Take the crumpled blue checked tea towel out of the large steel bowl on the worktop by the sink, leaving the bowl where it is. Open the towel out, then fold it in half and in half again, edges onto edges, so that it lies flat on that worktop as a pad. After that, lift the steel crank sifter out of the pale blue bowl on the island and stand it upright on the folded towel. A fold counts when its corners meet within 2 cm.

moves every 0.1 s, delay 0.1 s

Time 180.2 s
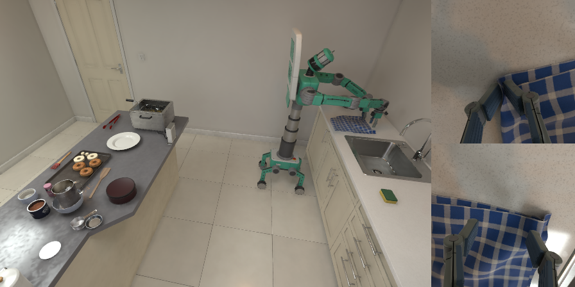C536 R876766703500600500481500402066e794700683 L885775751520598496481500402004e820696815

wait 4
R496498500 L499497500
hold
hold
R496497500
hold
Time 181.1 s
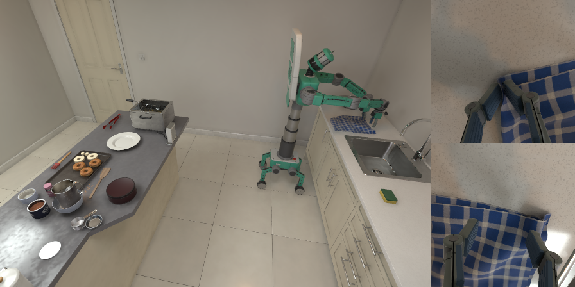C536 R876766703500600500481500402066e794700682 L886775751520598496481500402004e820696815

R496498500499500499497
R497501501499500497500
R499504502499500495500
R500509502498500492500e499508490
R501513504498500489500
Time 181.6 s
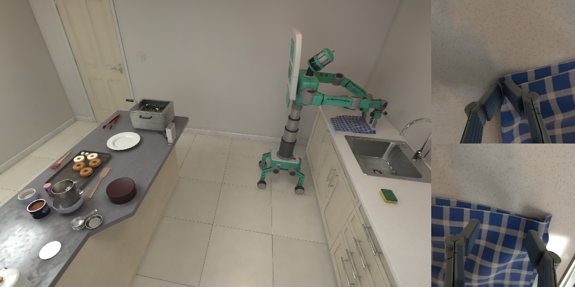C536 R877769704507600498481499402063e793700677 L886775751520598496481500402004e820696815

R501514504498500490500
R500511503499500493500
R499510503
R499508501
R498506500
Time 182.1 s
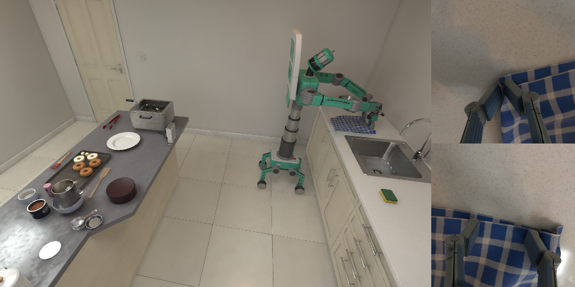C536 R878776705517598496481500402063e792703673 L886775751520598496481500402004e820696815

R498503500
hold
R498499501
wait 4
R498499501500500499490
R499499501500500499490 L499498500
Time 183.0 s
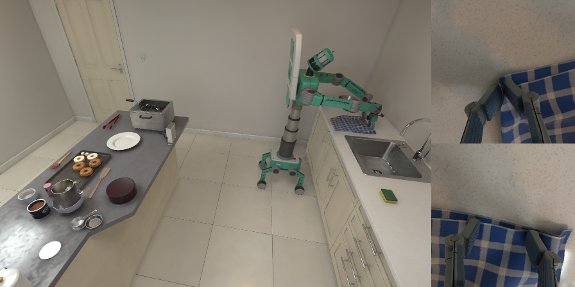C536 R878777705517598496481500402063e792703673 L886775751520598496481500402004e820697815

R500499501500500500490 L500498499
R501499502 L500499498
R501499502 L500499498
R501499502499500500490 L500498498
R501499501499500499490 L500498497
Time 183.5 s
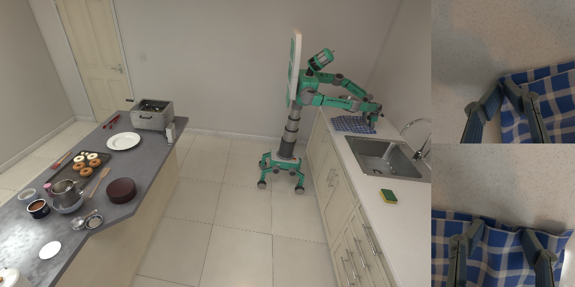C536 R879777706517598497481500402053e793704676 L886775750520598496481500402004e820697813

R501500502500500499490 L500499497
R501500501500500500490 L500499497
R501500502500500500490 L501498497
R502500501499500500490 L501498498
R501500501499500500490 L500498498
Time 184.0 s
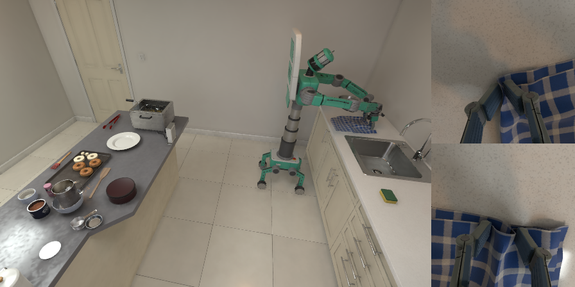C536 R880776707517598497481500402030e793704679 L888775748520598496481500402004e819699809

R501500501500500500490 L500498497
R500500501500500500490 L500498497
R500500500500500499490
R499500501500500499493 L499499500
R498500500500500500495
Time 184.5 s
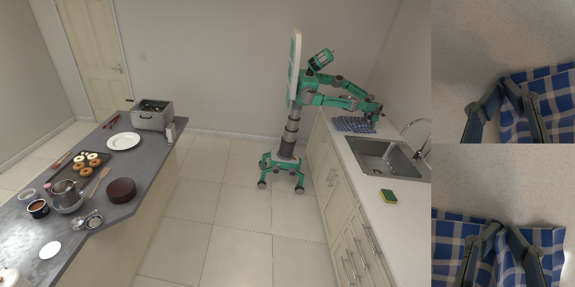C536 R882777708518598497481500402007e793705682 L888775747520598496481500402004e818700807

L498498500
hold
hold
R498499500499500500490
hold
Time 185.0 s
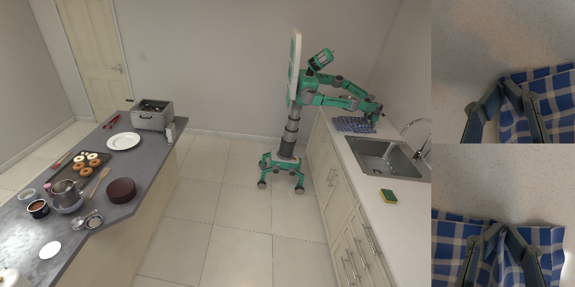C536 R882777708517598497481500402005e793705683 L888775746520598496481500402004e818700807

hold
hold
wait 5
R496493501500500499500 L497493502
R494485501 L496485502
R492472502500500498500e499487485 L495473503
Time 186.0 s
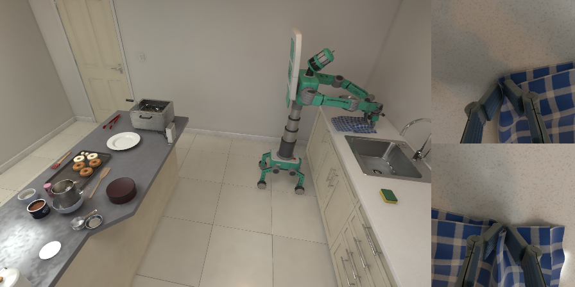C536 R882775708518598496481499402005e793703680 L888773746520598496481500402004e819697808

R491461503500500497500e498481482 L493464504500500499500e503482511
R490455504500500497500e498477484 L492458505e502479515
R490454504500500497500 L491457505500499499500
R491453504500500497500 L493455505499499498500
R492451504499501497500e498478495 L493454505499500498500
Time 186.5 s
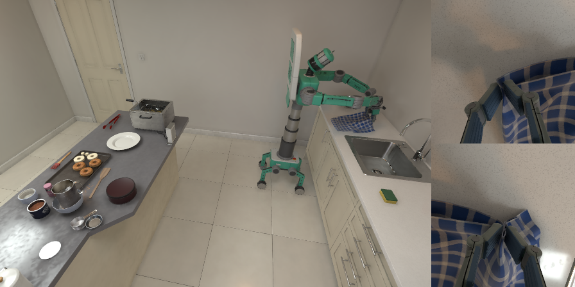C536 R878755710523597496481500402005e791689669 L885754748523597496481500402004e820683817

R493450505499501497500 L495452506499500497500
R495450507499500497500 L496450506500500497500e497479507
R497449506499500496500 L497449507500500496500
R497448506499500496500 L497449507499500496500
R497448506499500496500e496478506 L498448507499500496500
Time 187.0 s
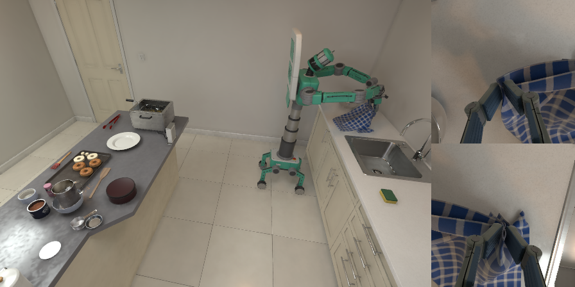C536 R876730712530595494480500402005e789675667 L884729751529596494481500402004e818668824

R497448507499500496500e496480508 L498448506499500496500
R498450506499500496500e497481510 L498450506499500496500
R499449505499500495500e497480511 L499450506499500495500
R501450504499500495500e497481513 L501450505500500495500
R502451503499500495500e498482517 L503451503500499495500
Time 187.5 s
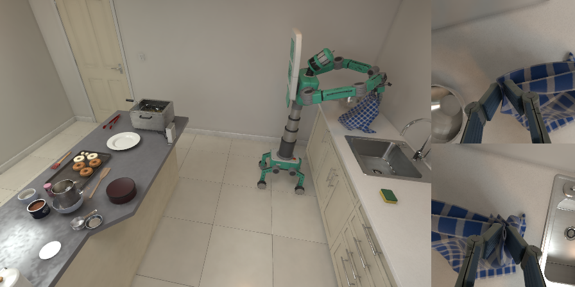C536 R876703715537593493480500402005e786663671 L884703754537593492481499402004e813656828

R504453502499500496500e498484520 L505453502499499496500
R506454501499500496500e499485524 L506454502499500496500
R507453502499500495500e498486525 L507453502499500495500
R505453502498500495500e498487528 L506454501499500495500
R504455501498500495500 L505455502499500495500
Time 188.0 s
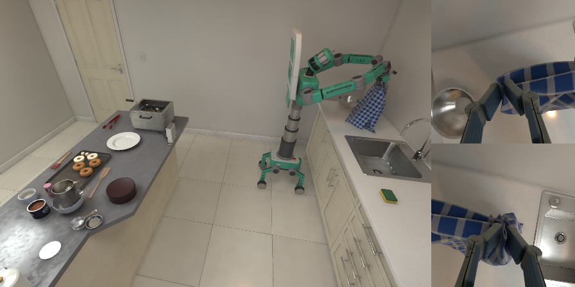C536 R879679716544589492480501402005e784654681 L887679755544590491481500402004e809648822

R504459501499500495500 L504458501499500495500
R503468500499500496500 L504468502
R502479500 L502479501500500498500
R500490500 L500490500
R498497500500500499500 L499496500
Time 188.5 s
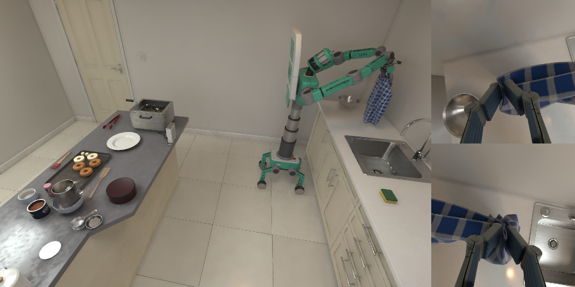C536 R882662717549587491481500402005e782649693 L890662755548587490480499402004e805644816

L498499500500499499500
hold
hold
R497499500
hold
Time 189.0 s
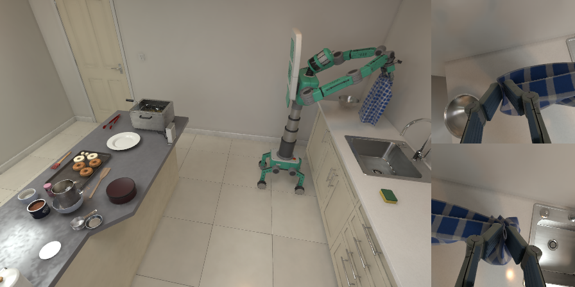C536 R882662717550586491481500402005e782649692 L890662755549587490481500402004e805644816

R497499500
hold
hold
L497499501
hold
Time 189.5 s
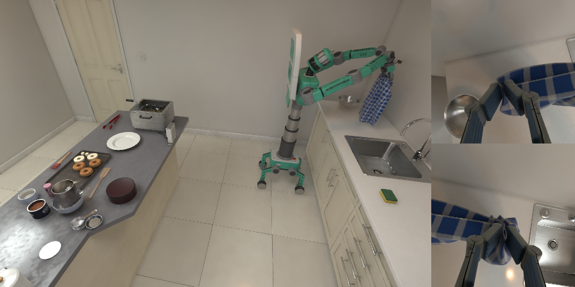C536 R882662717550586491481500402005e782649692 L890662755549587490481500402004e805644816

hold
hold
hold
hold
hold
